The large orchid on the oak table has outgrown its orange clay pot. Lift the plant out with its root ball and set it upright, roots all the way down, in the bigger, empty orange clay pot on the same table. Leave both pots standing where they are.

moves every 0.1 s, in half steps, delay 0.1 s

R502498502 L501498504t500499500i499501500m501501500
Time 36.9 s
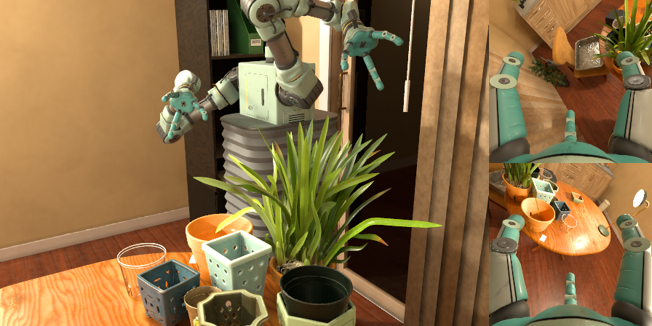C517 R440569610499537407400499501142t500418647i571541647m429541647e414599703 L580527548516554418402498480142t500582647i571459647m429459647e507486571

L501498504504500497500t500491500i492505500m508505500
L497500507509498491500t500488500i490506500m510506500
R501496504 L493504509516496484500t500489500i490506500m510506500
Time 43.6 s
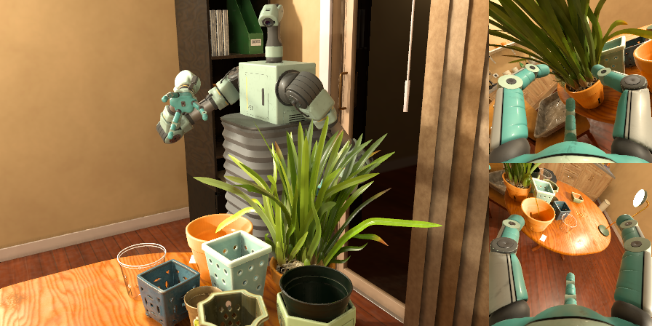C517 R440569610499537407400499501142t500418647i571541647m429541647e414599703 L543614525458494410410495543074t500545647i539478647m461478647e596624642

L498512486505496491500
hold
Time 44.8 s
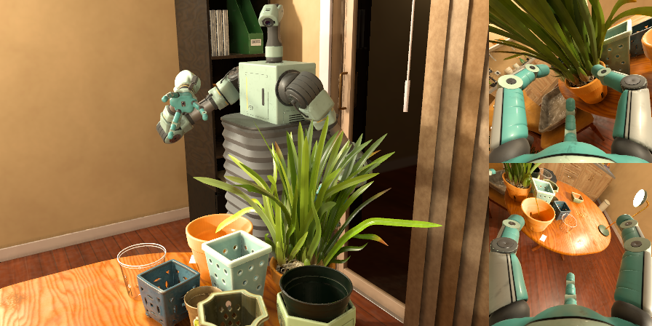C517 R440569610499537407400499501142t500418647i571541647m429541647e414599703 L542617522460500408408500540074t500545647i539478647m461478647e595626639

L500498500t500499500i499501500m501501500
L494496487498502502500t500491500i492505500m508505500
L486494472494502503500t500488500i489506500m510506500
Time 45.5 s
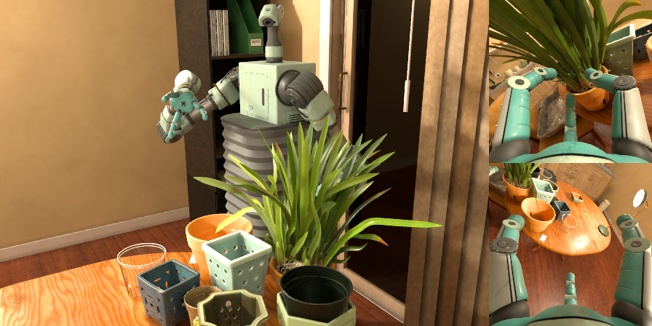C517 R440569610499537407400499501142t500418647i571541647m429541647e414599703 L540617516459496409409499541047t500531647i527484647m473484647e592629633

L475490439494500503500t500498500i498502500m503502500
L476492443t500490498i488507496m512507496
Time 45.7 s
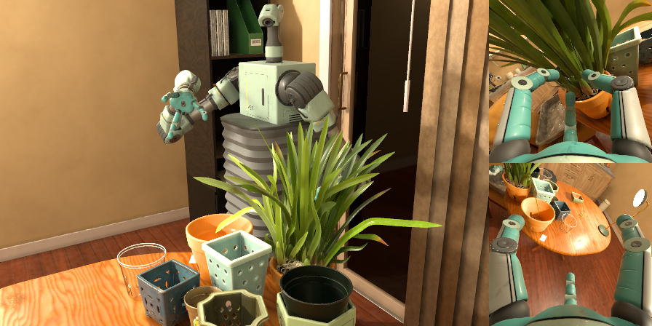C517 R440569610499537407400499501142t500418647i571541647m429541647e414599703 L537616511459493409409500541039t500528646i523486646m476486646e590630628

L477494451t500501501i502499502m498499502e481512440
L480496458t500495499i493504498m506504498e486508447
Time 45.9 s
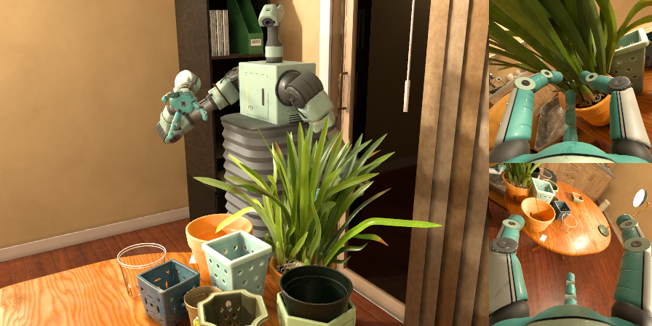C517 R440569610499537407400499501142t500418647i571541647m429541647e414599703 L535616507459492409409499541030t500524646i519489645m481489645e588632623

L483496464t500503502i505497503m495497503e490504457
L486496470e487504464
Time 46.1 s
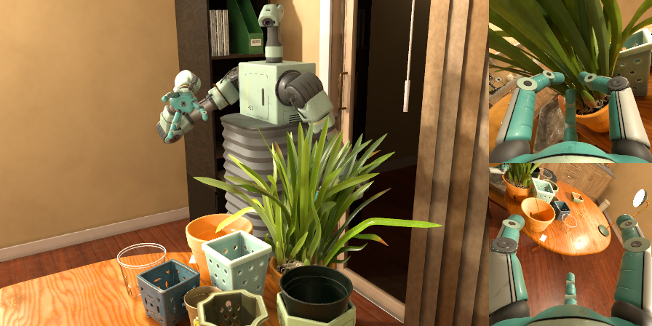C517 R440569610499537407400499501142t500418647i571541647m429541647e414599703 L534615503459492409409499541026t500522645i518490645m482490645e587632619

Li505497502e488504475
L494498489t500502500
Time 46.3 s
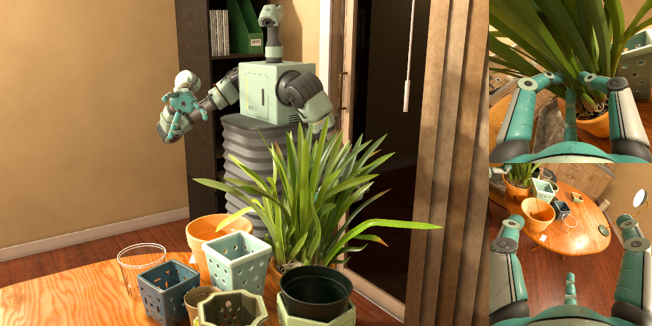C517 R440569610499537407400499501142t500418647i571541647m429541647e414599703 L532615500459491409409499541029t500523646i519489646m481489646e586633617

Lt500501500
hold
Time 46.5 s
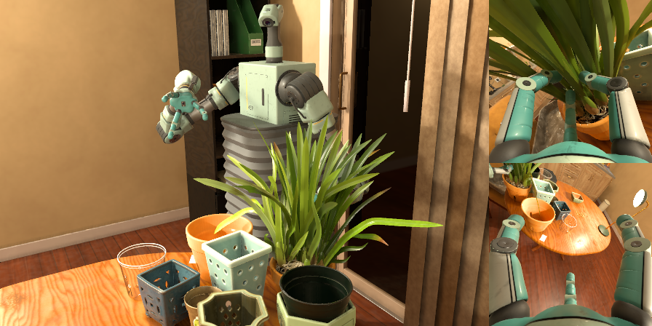C517 R440569610499537407400499501142t500418647i571541647m429541647e414599703 L532615499459491409409499541032t500524647i521488647m479488647e586633615

hold
hold
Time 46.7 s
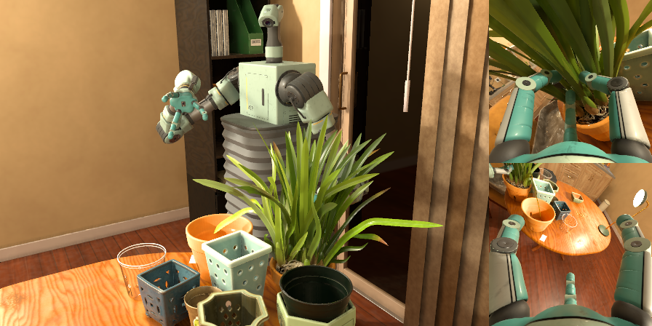C517 R440569610499537407400499501142t500418647i571541647m429541647e414599703 L531615499459491409409499541032t500524646i521488647m479488647e585633615

L500498498t500496501i495502500m505503500
L499498492500500498500
L496498488t500495500i495502500m505503500
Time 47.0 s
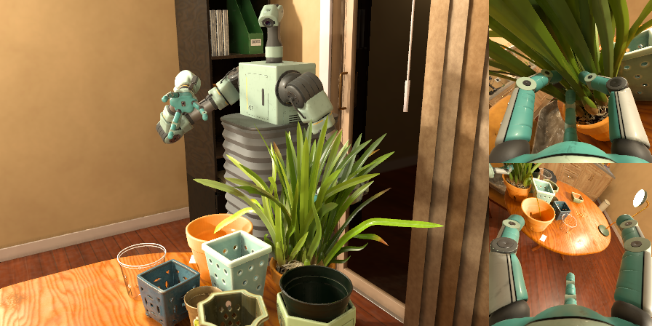C517 R440569610499537407400499501142t500418647i571541647m429541647e414599703 L531615499459491409409499541028t500522647i520489647m481489647e585633615

L496496486t500494500i495502500m506503500
L498496488t500494500i495502500m505503500
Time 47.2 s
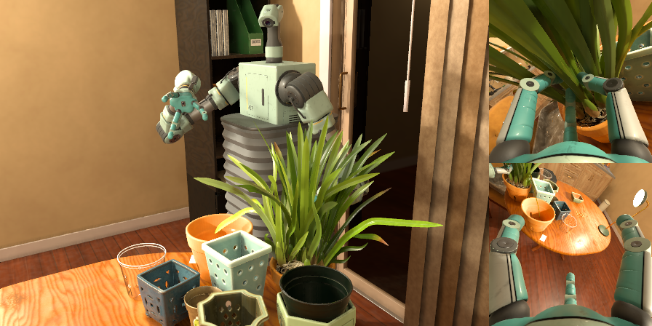C517 R440569610499537407400499501142t500418647i571541647m429541647e414599703 L531616498459492409409500541022t500519647i517491647m484491647e585633614

L499496490t500495500i495502500m506503500
Lt500494500i495503500m506503500
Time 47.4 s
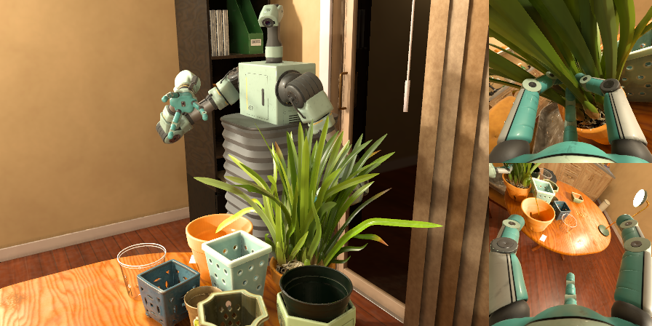C517 R440569610499537407400499501142t500418647i571541647m429541647e414599703 L531616496459492409409500541013t500514647i513492647m487493647e585633612

Lt500494500i495503500m506503500
Lt500499500i495503500m506503500
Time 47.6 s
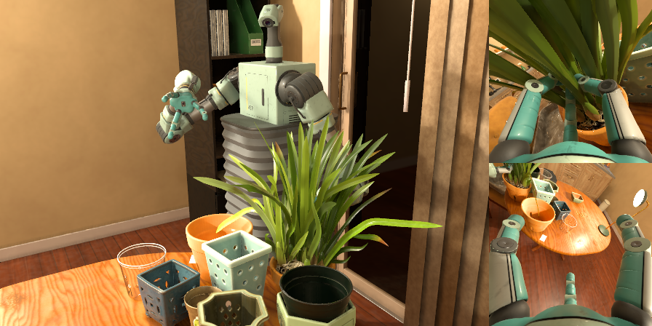C517 R440569610499537407400499501142t500418647i571541647m429541647e414599703 L531616496459492409409500541007t500511647i510494647m491495647e585633612

Li495503499m506503499
Li495503499
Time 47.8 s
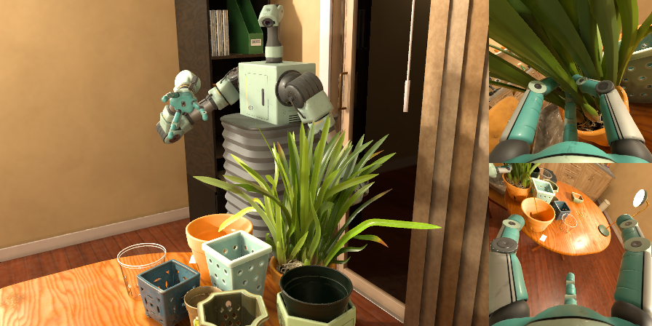C517 R440569610499537407400499501142t500418647i571541647m429541647e414599703 L531616496459492409409500541002t500511647i508495647m494496648e585633612

Lt500494497i494504496m507504495
L500496502t500484492i483510488m518510487
Lt500477486i474514478m527515477
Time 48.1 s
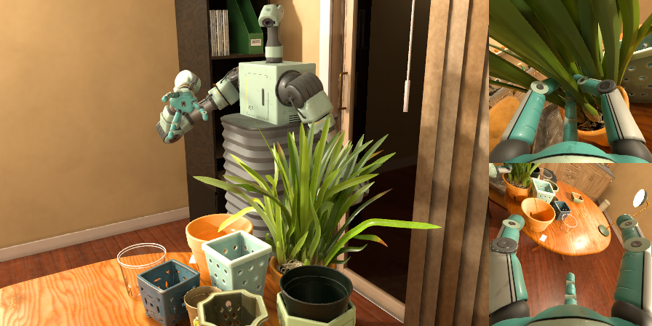C517 R440569610499537407400499501142t500418647i571541647m429541647e414599703 L531616496459492409409500541001t500511647i507497647m494497647e585633612

Lt500476485i472515476m529516475
hold
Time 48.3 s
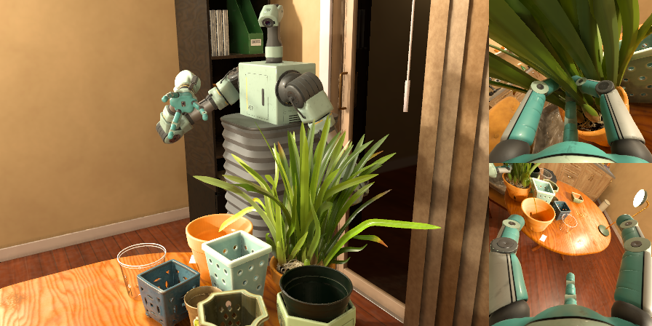C517 R440569610499537407400499501142t500418647i571541647m429541647e414599703 L530616496459492409409500541000t500508646i506498646m495498646e585633612

Lt500478486
Lm528516475
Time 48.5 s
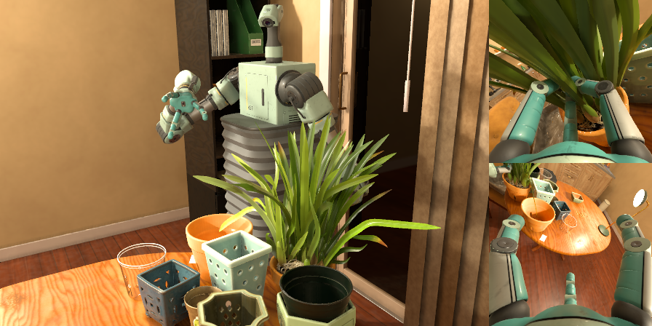C517 R440569610499537407400499501142t500418647i571541647m429541647e414599703 L531615496459492409409500541000t500507645i506498645m496498646e585633612

hold
hold
L503488504490498503500
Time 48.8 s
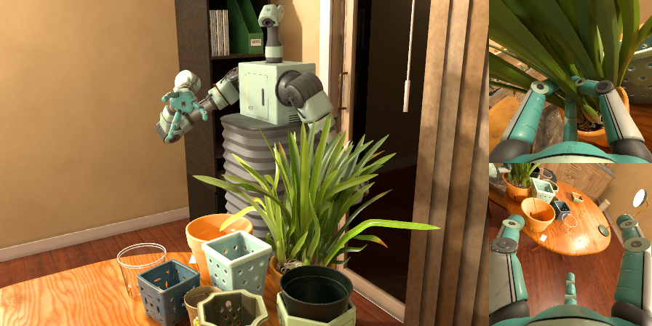C517 R440569610499537407400499501142t500418647i571541647m429541647e414599703 L531615496459492409409500541000t500507645i506498645m495498646e585633612

L503478506483498507500
L503468508475498510500
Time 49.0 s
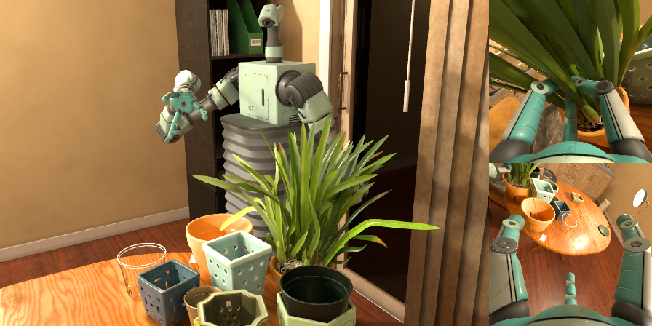C517 R440569610499537407400499501142t500418647i571541647m429541647e414599703 L531615496460489409409500540000t500507645i506497645m495498646e583634612

L501462508469500513500
L501456508464500515500
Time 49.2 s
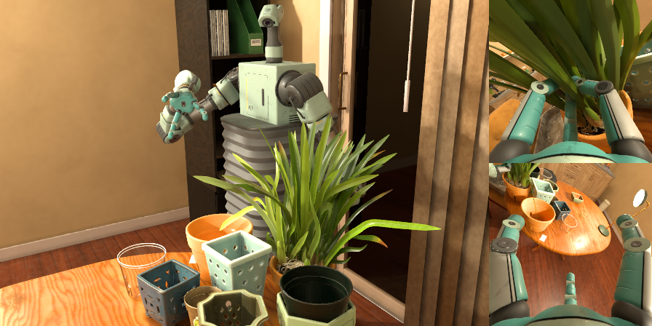C517 R440569610499538407400499501142t500418647i571541647m429541647e414599703 L531613496460484410408500540000t500507645i505497645m495498646e582634613

L499454506460500516500
L501450506456500518500
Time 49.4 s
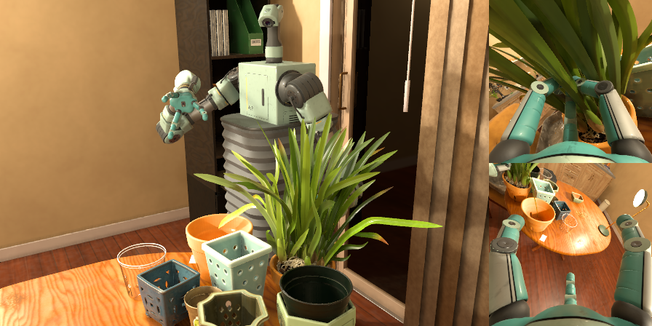C517 R440569610499537407400499501142t500418647i571541647m429541647e414599703 L531609496461472412408500540000t500507645i505497645m495497646e578636613

L501448504456500518500
L500438502460500516500
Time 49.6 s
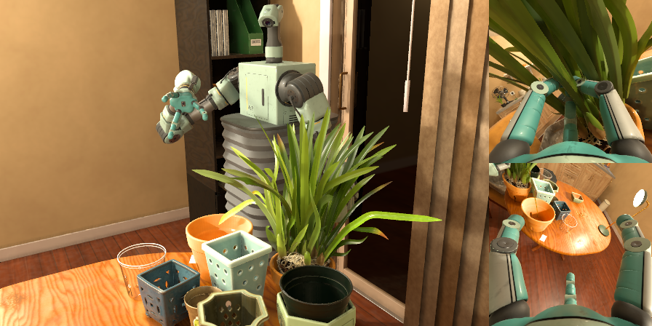C517 R440569610499537407400499501142t500418647i571541647m429541647e414599703 L531607496462463415408500540000t500507645i505497645m495497646e577637613

L500428502469500513500i474515477
L500416500479500509500
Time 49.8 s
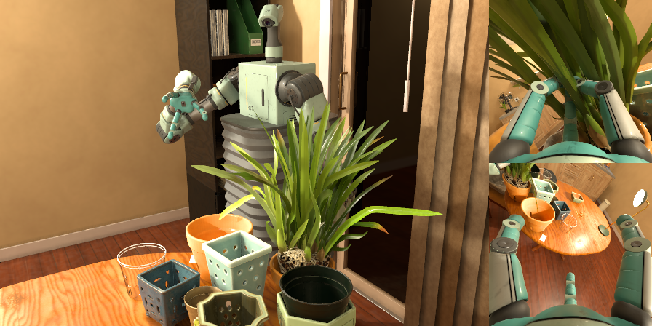C517 R440569610499538407400499501142t500418647i571541647m429541647e414599703 L531601496465451420408500540000t500506645i505497645m495497646e572638611

L500408502
L500400502494502503500
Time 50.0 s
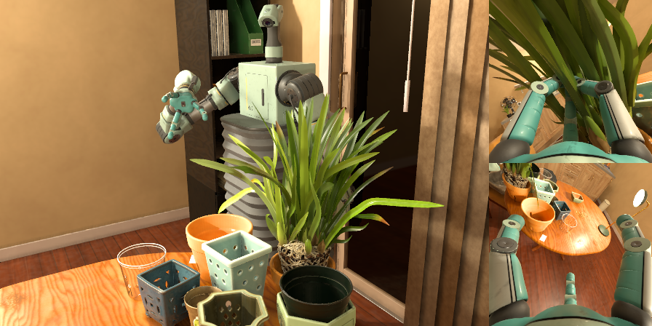C517 R440569610499538407400499501142t500418647i571541647m429541647e414599703 L531595496466448422408500540000t500507645i505497645m495497646e572638609

L500396502498504500500
L502390502498508500500
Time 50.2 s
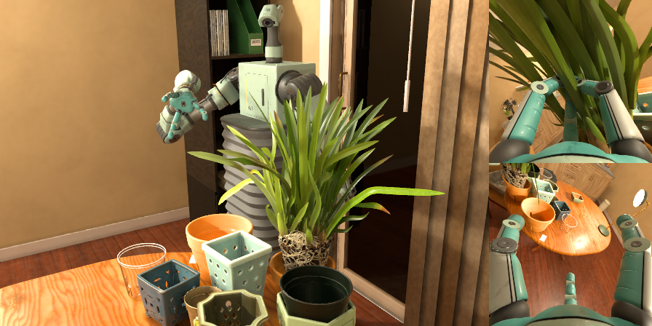C517 R440569610499537407400499501142t500418647i571541647m429541647e414599703 L531590496466447422409500540000t500506645i505497645m495498646e572638608

L501386504500512500500
L497384507498518500500
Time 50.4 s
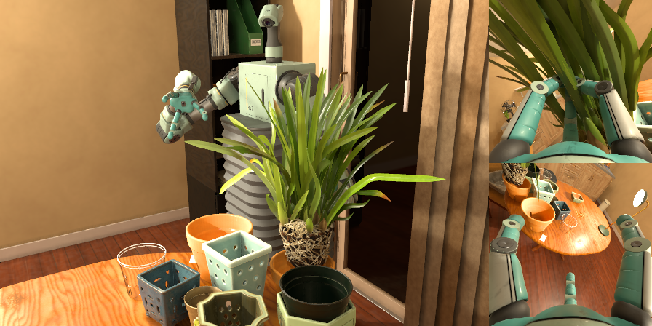C517 R440569610499537407400499501142t500418647i571541647m429541647e414599703 L531582496464447423409500542000t500506645i505497645m495498646e574636605

L488384512500520500500
L471392522498522500500
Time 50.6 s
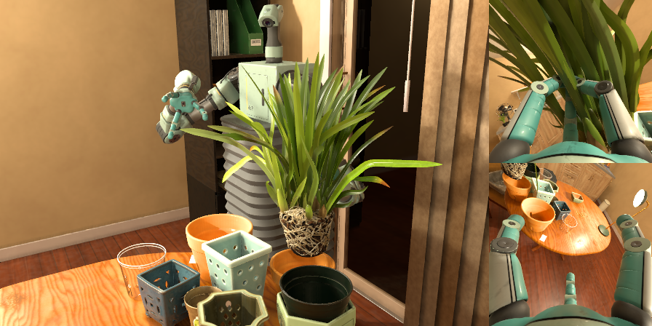C517 R440569610499537407400499501142t500418647i571541647m429541647e414599703 L531574496461447425411500546000t500506645i505497645m495498646e578634601

L451404535498522500500
L432428548498522500500
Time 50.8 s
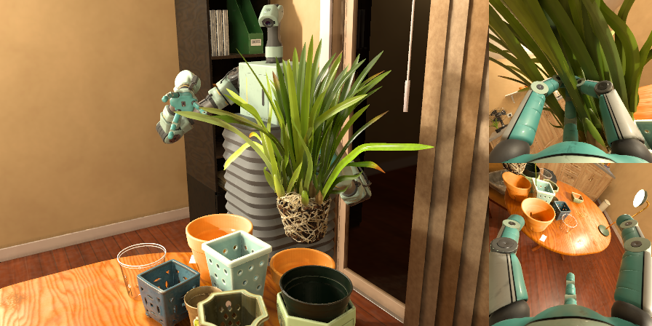C517 R440569610499537407400499501142t500418647i571541647m429541647e414599703 L529566497457447427414500551000t500506645i505497645m495498646e582631597

L418450558498520500500
L408470564498518500500
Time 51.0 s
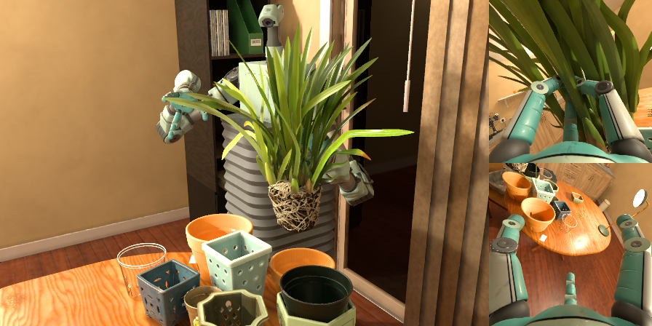C517 R440569610499537407400499501142t500418647i571541647m429541647e414599703 L522561502452447430418500557000t500506645i505497645m495498646e583629593

L407482568498516500500
L405490568498516500500e450522503
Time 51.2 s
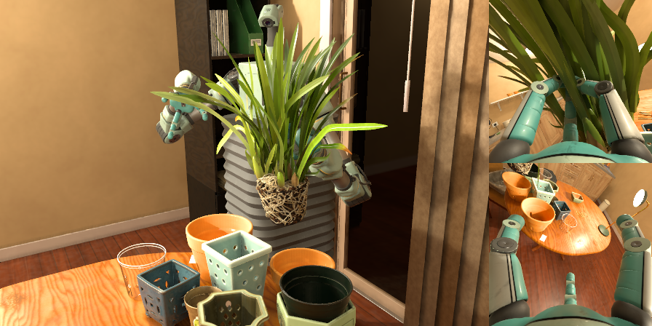C517 R440569610499538407400499501142t500418647i571541647m429541647e414599703 L515559507449447432420500560000t500506645i505497645m495498646e579631593

L405492568500516500500e448522503
L405494568498516500500e448520505
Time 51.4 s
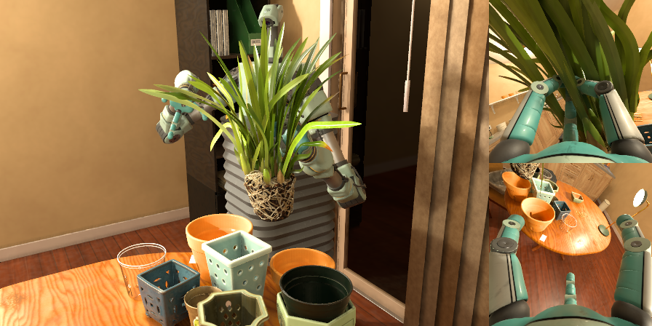C517 R440569610499537407400499501142t500418647i571541647m429541647e414599703 L510559511447447434422500562000t500506645i505497645m495498646e577632594

L407496570498516500500e444522506
L409496570498516500500e443522508
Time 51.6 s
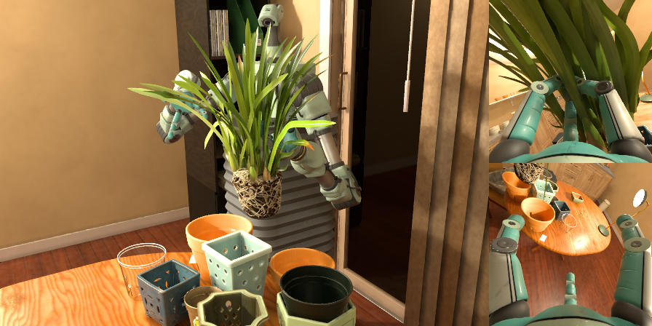C517 R440569610499537407400499501142t500418647i571541647m429541647e414599703 L501559517444447436425500566000t500506645i505497645m495498646e572634595

L409496570500516500500e440522507
L407496568500516500500e436520507
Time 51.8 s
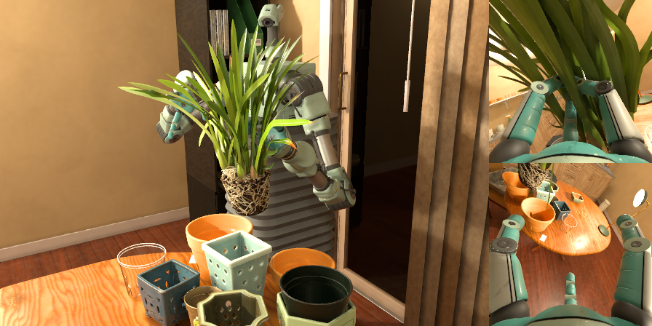C517 R440569610499537407400499501142t500418647i571541647m429541647e414599703 L496560521442447438427500568000t500506645i505497645m495498646e569635595

L407498566498514500500e437518509
L416512559498512500500e446518520
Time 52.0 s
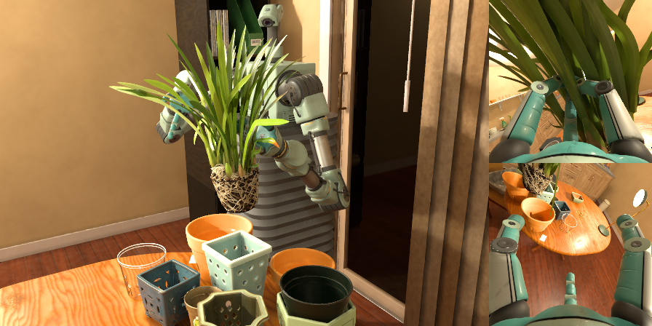C517 R440569610499537407400499501142t500418647i571541647m429541647e414599703 L487560527439447441430500571000t500506645i505497645m495498646e563637597

L430528548498510500500
L452542533
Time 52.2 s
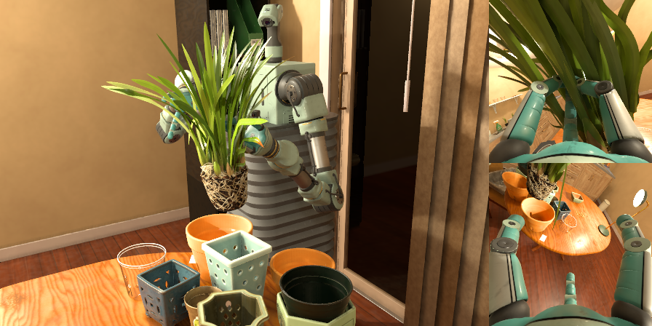C517 R440569610499537407400499501142t500418647i571541647m429541647e414599703 L482561530438447442432500573000t500506645i505497645m495498646e560638597

L473544520500506500500
L490532512
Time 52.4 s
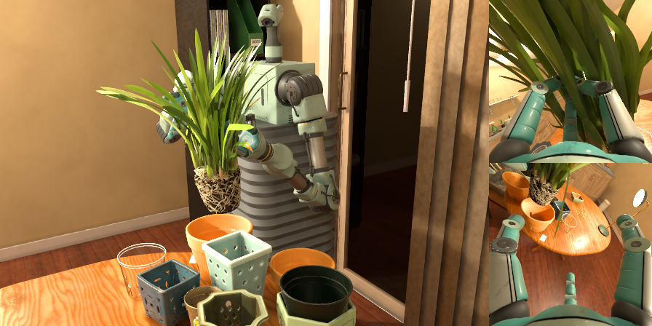C517 R440569610499537407400499501142t500418647i571541647m429541647e414599703 L479564532437447443433500574000t500506645i505497645m495498646e558639600

hold
hold
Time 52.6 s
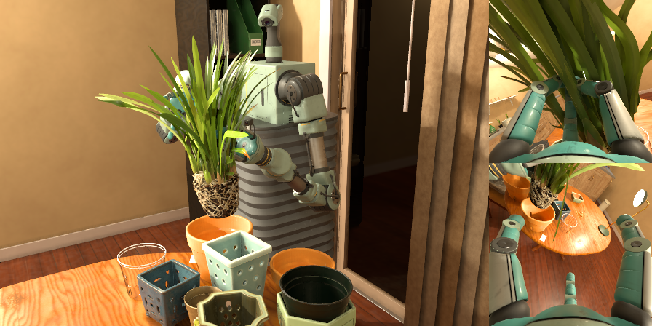C517 R440569610499537407400499501142t500418647i571541647m429541647e414599703 L478568533436447444434500575000t500506645i505497645m495498646e559640603

L501498504
hold
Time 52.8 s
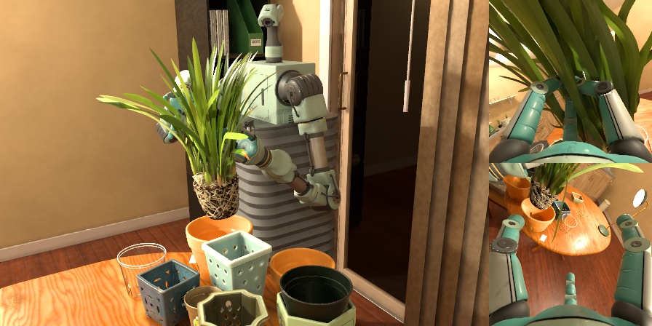C517 R440569610499537407400499501142t500418647i571541647m429541647e414599703 L478568533436447444434500575000t500506645i505497645m495498646e559640603

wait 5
L501492504
L501492504498500502500
hold
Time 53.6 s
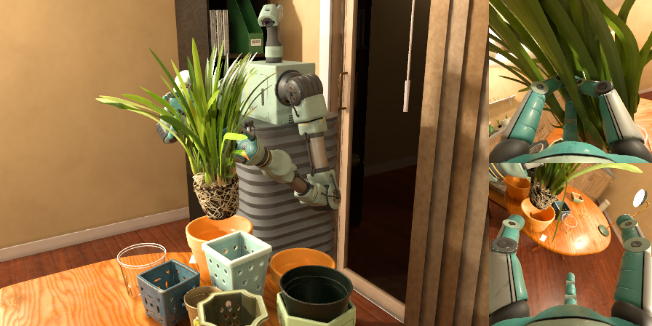C517 R440569610499537407400499501142t500418647i571541647m429541647e414599703 L478568533436448444434500575000t500506645i505497645m495498646e559640603

hold
hold
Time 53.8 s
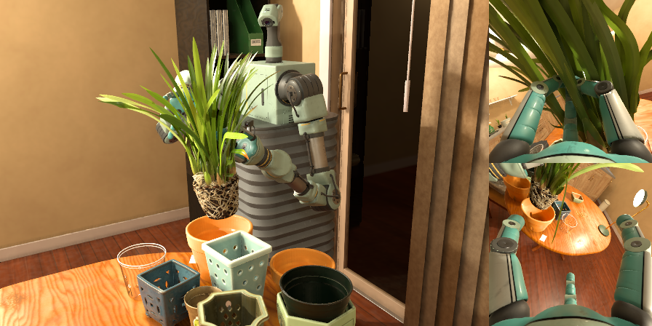C517 R440569610499537407400499501142t500418647i571541647m429541647e414599703 L478568533436447444434500575000t500506645i505497645m495498646e559640603

hold
L498514502
L496534501
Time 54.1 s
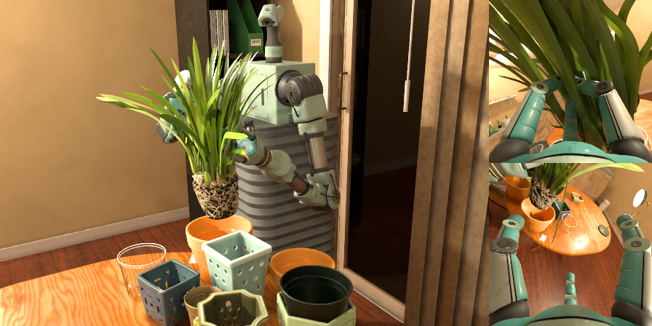C517 R440569610499537407400499501142t500418647i571541647m429541647e414599703 L478568533436447444434500575000t500506645i505497645m495498646e559640604

L496562501
L496578499
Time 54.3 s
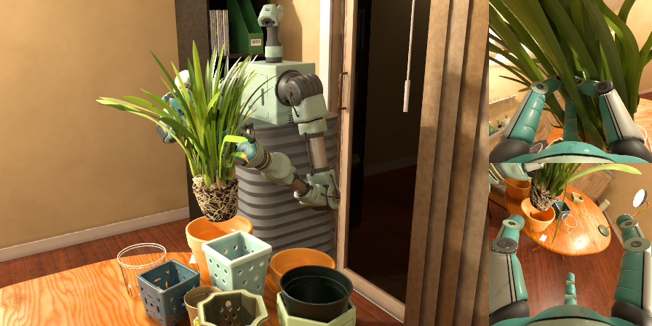C517 R440569610499537407400499501142t500418647i571541647m429541647e414599703 L477571533436447444434500575000t500506645i505497645m495498646e559640605

L497590496
L497596496
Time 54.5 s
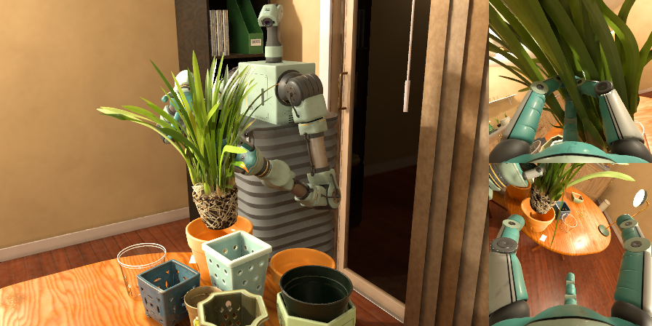C517 R440569610499537407400499501142t500418647i571541647m429541647e414599703 L477577533436447444434500575000t500506645i505497645m495498646e560640608

L497596496
L498594498500500500500
